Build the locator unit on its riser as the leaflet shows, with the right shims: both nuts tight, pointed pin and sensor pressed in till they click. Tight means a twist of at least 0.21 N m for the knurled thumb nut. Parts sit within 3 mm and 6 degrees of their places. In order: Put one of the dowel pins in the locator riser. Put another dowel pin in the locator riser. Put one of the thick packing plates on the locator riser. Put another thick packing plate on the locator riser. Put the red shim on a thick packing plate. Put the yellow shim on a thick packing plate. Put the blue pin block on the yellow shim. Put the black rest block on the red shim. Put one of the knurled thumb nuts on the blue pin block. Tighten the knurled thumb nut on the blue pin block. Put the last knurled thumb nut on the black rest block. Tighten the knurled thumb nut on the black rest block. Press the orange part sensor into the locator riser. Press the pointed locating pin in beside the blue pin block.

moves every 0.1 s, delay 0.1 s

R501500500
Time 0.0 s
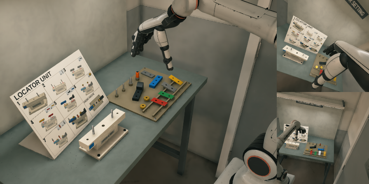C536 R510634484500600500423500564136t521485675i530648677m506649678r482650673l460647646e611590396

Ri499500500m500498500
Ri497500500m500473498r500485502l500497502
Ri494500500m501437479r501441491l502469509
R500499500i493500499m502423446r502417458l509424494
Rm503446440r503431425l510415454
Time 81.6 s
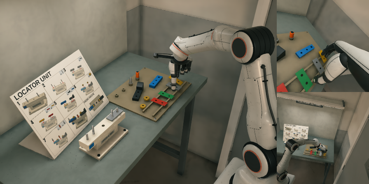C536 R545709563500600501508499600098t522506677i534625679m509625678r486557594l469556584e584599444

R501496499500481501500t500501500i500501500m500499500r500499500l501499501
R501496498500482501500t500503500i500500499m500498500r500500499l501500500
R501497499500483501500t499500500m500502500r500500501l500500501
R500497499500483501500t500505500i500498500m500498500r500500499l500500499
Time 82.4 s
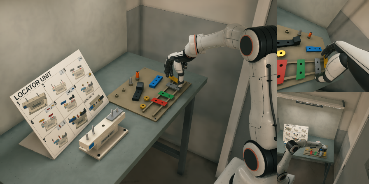C536 R545707563500600501459499591091t521511677i534623678m509622678r486557594l470556585e589599445

R500501500500482502500
R500501499500482502500
R500501499500482502500
R500503499500483501500
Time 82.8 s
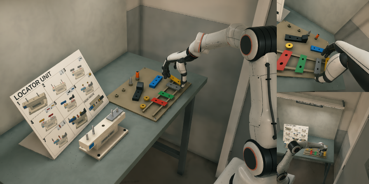C536 R545709563500600501436499576092t521510677i534623678m509623678r486557594l470556585e591600449

R500505499499485501500
R500505499499490501500
R500502500500496501500
hold
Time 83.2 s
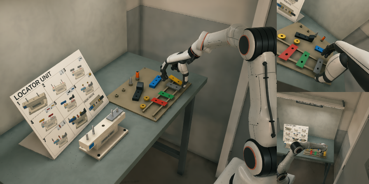C536 R545711564499600501421499561092t521510677i534623678m509623678r486557593l470556585e592603454

hold
R501499498
R501503498500501500500
R501508499500502500500
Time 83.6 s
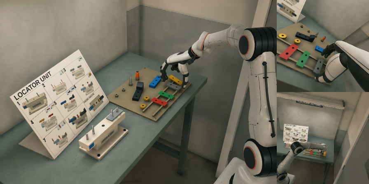C536 R545711563499600501420498560092t521510677i534623678m509623678r486557593l470556585e592604454

R500511499
R500511498
R501509499
R501505499
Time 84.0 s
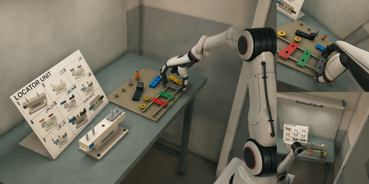C536 R545716563499600501421498562092t521510677i534623678m509623678r486557593l470556585e591604456

R500501499
R500499499
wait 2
Rt500504500i500496500m500495500
hold
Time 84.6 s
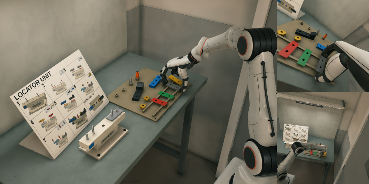C536 R545717564499600501421498562091t521510677i534623678m509622678r486557593l470556585e591605456

Ri500496500m500495500
Rt500503500i500496500m500495500
Rt500503500i500496500m500495500
Rt500504500i500495500m500499500
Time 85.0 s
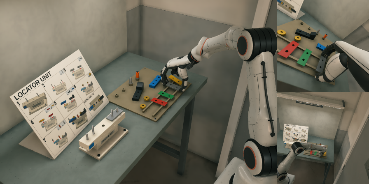C536 R545717564499600501421498562081t521514677i534618678m509616678r486557593l470556585e591605456

Rt500504500i500495500m500501500
Rt500499500i500495500
Rt500504499i500498499m500497499l500500499
Rt501514498i499494499m500492498r500501497l500500497
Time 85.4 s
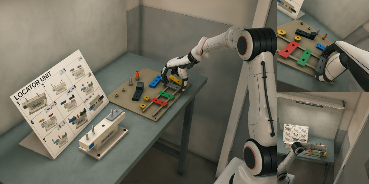C536 R545717564499600501421498562079t521515677i534614678m509616678r486557593l470556585e591605456

R500498499t502525497i499490499m500488498r500500496l501500496
R500495499t501525497i499488499m500488498r500500496l501501496
R500491499t501526497i499486499m500486498r500500496l501501496
R501488498r500500496l501501496
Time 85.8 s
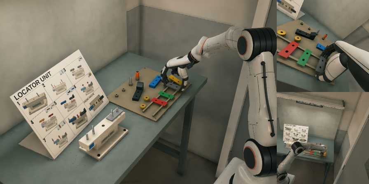C536 R545716564499600501421498562074t521518676i534613678m509613678r486557588l470557580e591604456

R501486498r500501496l501501497
R500483499r500501496l500501497
R499485500
Rr500501496l500501497
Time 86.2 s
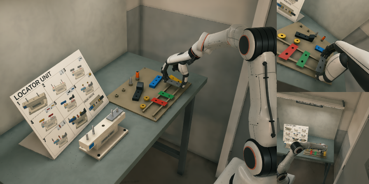C536 R545710564498600501421498562074t521517676i534613678m509613678r486558584l470558576e592603454

R500498498499500500500
Rr499501497l500501497
hold
R496491494500502500500r499502499
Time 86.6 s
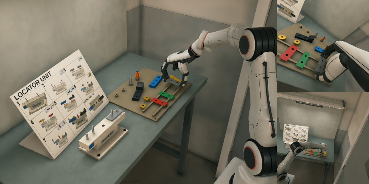C536 R545710563499600500421499562074t521517676i534613678m509613678r486559580l469559573e592603454

R488476485500505500500
R479468475501509500500
R473471467501512500500
R471478464500514500500
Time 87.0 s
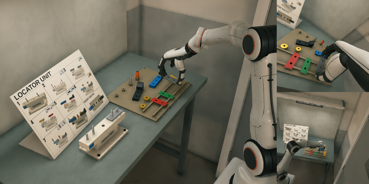C536 R537699554498600501430498571074t521517676i534613678m509613678r485560580l469559572e591596441

R472482466499513500500
R473485467499513500500
R474488469500512499500
R474489469500511500500
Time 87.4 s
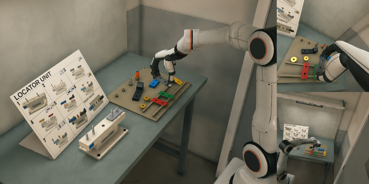C536 R526694541498600501444498583074t521517676i534613678m509613678r485560580l469559572e590593430

R474490469499511500500
R473491468499512500500
R473492468499512500500
R471492465499513500500
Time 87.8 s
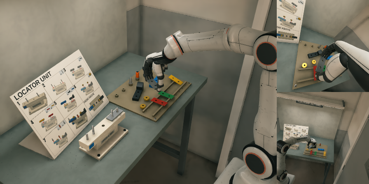C536 R513690526498600501461498592074t521517676i534613678m509613678r485560580l469559572e590590419

R468492463499515500500
R465492460500516499500
R465493458500516499500
R465495457499516500500
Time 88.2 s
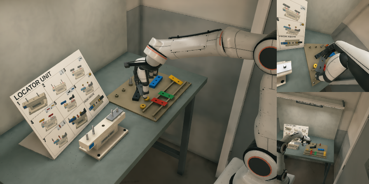C536 R500687511499600502481497598074t521517676i534613678m509613678r485560580l469559572e589590416

R466497459498515500500
R466497460498515500500
R465497459498515500500
R465497457498516499500
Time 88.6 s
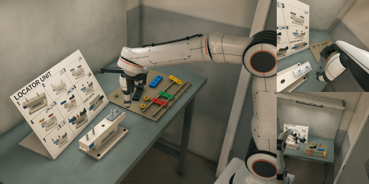C536 R485685493498600503505497600074t521517676i534613678m509613678r485560580l469559572e581592416

R465497458498516499500t503527497m499487497r500501499
R466498459498515500500
R466500459498515500500
R465501459498515500500
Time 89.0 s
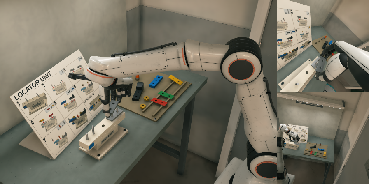C536 R470684476499600503529497596074t522517677i533613678m508613678r486561579l469559572e566596416

R465503460498516500500
R470504464498514500500
R476505470498511500500
R484506478498508500500t500527496m500487497
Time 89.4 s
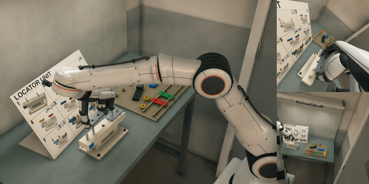C536 R455685459499600504549497587074t523517677i533613678m508613678r486561579l469559572e548607413

R491509487498505500500
R496508494
hold
hold
